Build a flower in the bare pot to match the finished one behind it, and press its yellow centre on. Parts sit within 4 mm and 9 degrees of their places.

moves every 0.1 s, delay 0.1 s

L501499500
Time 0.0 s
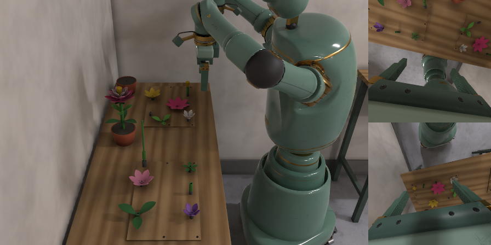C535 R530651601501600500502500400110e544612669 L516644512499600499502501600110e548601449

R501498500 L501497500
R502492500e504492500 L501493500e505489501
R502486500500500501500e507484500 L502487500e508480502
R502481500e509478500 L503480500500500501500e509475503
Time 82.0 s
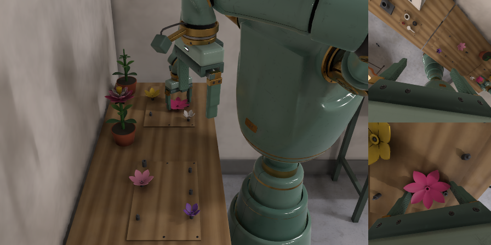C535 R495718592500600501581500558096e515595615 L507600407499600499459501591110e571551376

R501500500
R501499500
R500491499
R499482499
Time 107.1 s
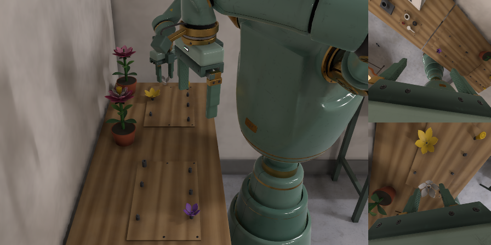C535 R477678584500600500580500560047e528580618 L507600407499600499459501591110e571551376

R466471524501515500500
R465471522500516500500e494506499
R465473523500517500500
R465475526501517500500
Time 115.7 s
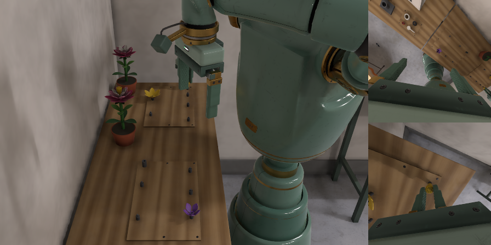C535 R505712631499600501582500558019e536590621 L507600407499600499459501591110e571551376

R500498500
R500490500e509494501
R500481500e516490502
R501476500e517485501
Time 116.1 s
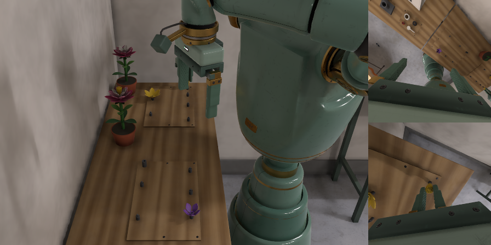C535 R505708631499600501582500558019e540588621 L507600407499600499459501591110e571551376

R501475500
R500484499
hold
hold
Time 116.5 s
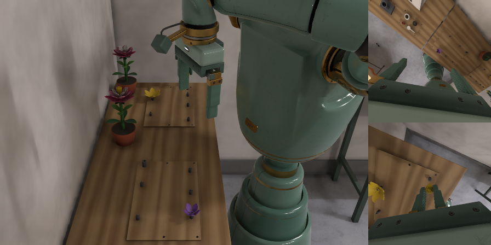C535 R505701631499600501582500558019e543583621 L507600407499600499459501591110e571551376

hold
hold
hold
R490491499500502500500
R479482497500505501500
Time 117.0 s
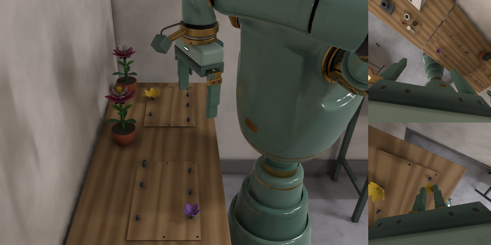C535 R503699631499600501582501557019e543582621 L507600407499600499459501591110e571551376

R470473494500508501500
R463467492500510501500
R460466491500511501500
R458467491499511501500e489498498
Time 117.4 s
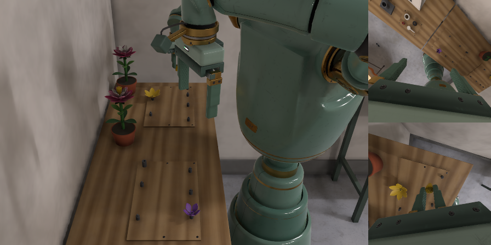C535 R488686629497600501589502545019e540578620 L507600407499600499459501591110e571551376

R457468492499510501500e489503499
R456467493500510501500
R458467492500511501500
R459467491500511501500
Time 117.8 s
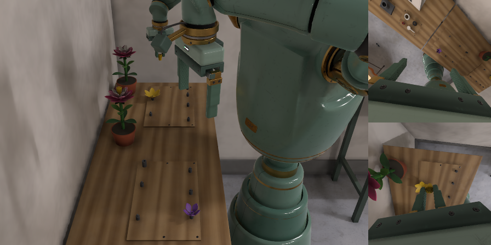C535 R469672626496600501595503530019e534579619 L507600407499600499459501591110e571551376

R458466492500512501500
R457468493500512501500
R454473493500511501500
R452481493500510501500
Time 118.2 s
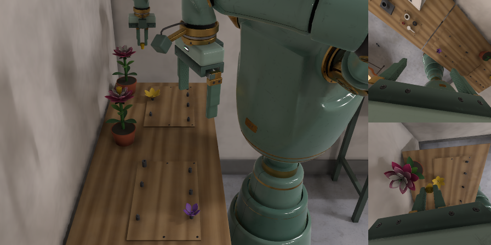C535 R449658623495600502599504513019e523582617 L507600407499600499459501591110e571551376

R455493496500509501500
R462503501500508501500
R476508508501505501500
R488508513501502501500
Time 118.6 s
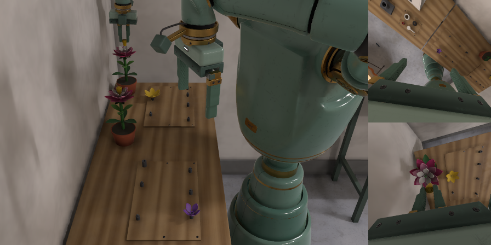C535 R434658624495600502600505501019e509593612 L507600407499600499459501591110e571551376

R496504510
hold
R500500501
hold
R501501501
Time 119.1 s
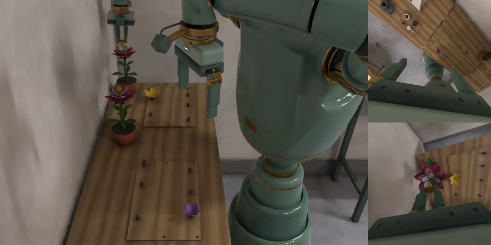C535 R432659627495600502600505501019e507595611 L507600407499600499459500591110e571551376

R502504502
R503507503501500499500
R502508502
R501508500
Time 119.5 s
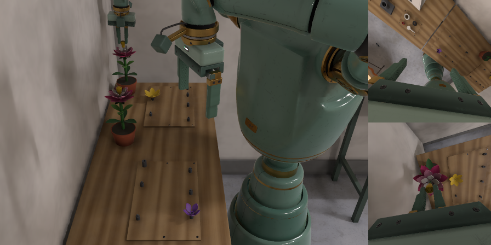C535 R433661628495600503600505501019e507596611 L507600407499600499459500591110e571551376

R501507500
R501506500
hold
hold
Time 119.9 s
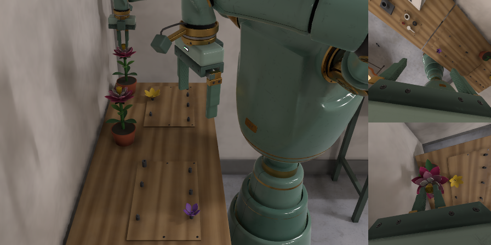C535 R433664628496600503600504501019e507596610 L507600407499600499459500591110e571551376

hold
R500503499
R500506500
R501505500
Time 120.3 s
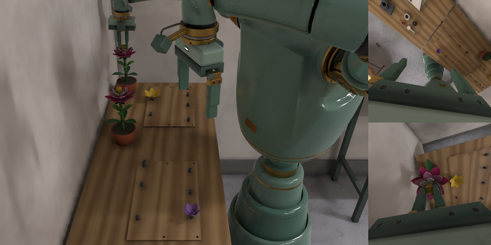C535 R433665628495600503600505501019e507596610 L507600407499600499459500591110e571551376

hold
R499502500
R499499500
R499496500
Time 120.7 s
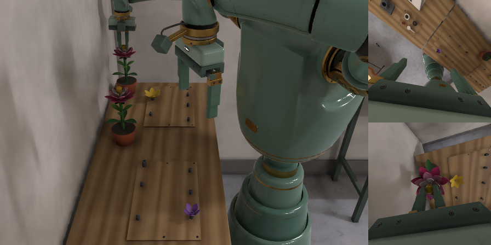C535 R433665628496600503600504501019e506596610 L507600407499600499459501591110e571551376

R500495499
R500496499
hold
hold
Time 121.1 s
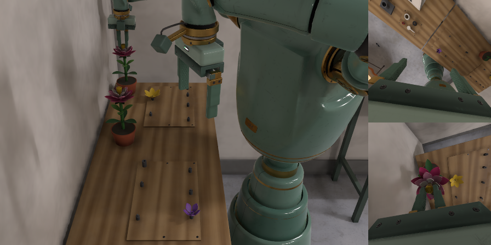C535 R433663627496600503600504501019e506596610 L507600407499600499459501591110e571551376

hold
R501501500
R501502500
R501503500
R500503499499500500515
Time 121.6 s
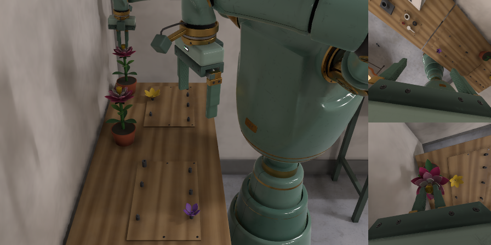C535 R433664627496600503600504501019e507596610 L507600407499600499459501591110e571551376

R500502499499500500511
R500501499500500500500
R501500500
hold
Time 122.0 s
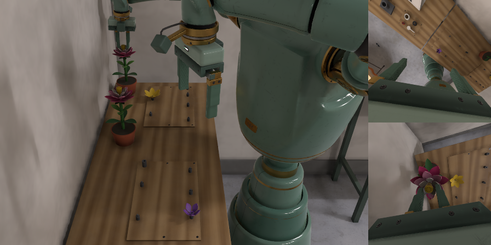C535 R433665627496600503600504501030e506596610 L507600407499600499459501591110e571551376

hold
hold
hold
hold
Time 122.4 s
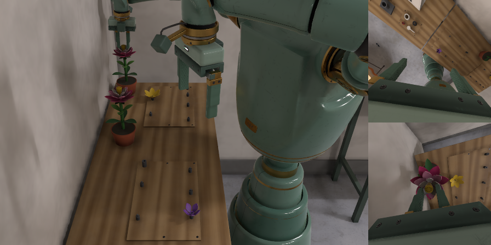C535 R433665627496600503600504501030e506596610 L507600407499600499459501591110e571551376

R500489498
R501479493
R507480478
R514486462
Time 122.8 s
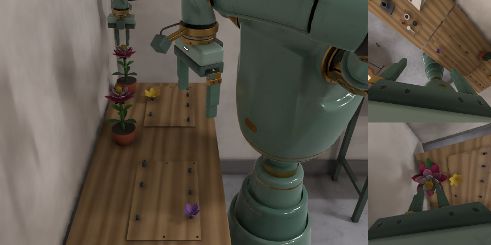C535 R433660625495600503600505501030e509593612 L507600407499600499459501591110e571551376

R523490457
R530493458e525481511
R536495460
R538495460
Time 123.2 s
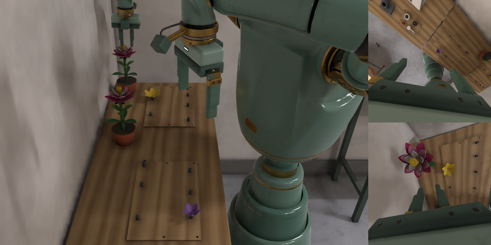C535 R443656606495600504600505501030e519584616 L507600407499600499459501591110e571551376

R539496461
R537496464
R530498471
R520499479
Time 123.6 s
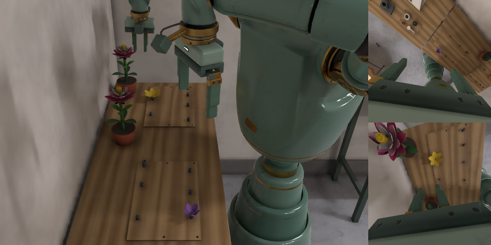C535 R459654590495600503600505501030e527578618 L507600407499600499459501591110e571551376

R510500489
R503500496
hold
hold
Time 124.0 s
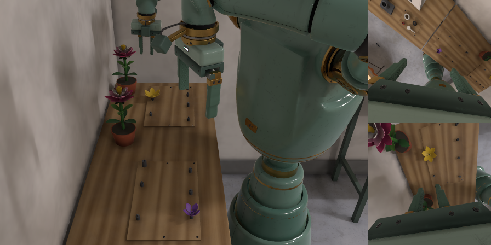C535 R463654586495600503600505501030e528578618 L507600407499600499459501591110e571551376

hold
hold
hold
hold
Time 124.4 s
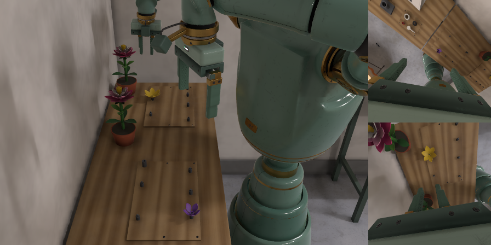C535 R463654586496600503600504501030e528578618 L507600407499600499459501591110e571551376

hold
hold
hold
hold
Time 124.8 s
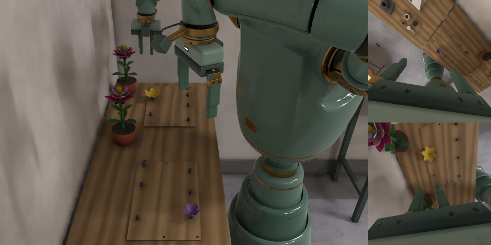C535 R463654586496600503600504501030e528578618 L507600407499600499459501591110e571551376

done
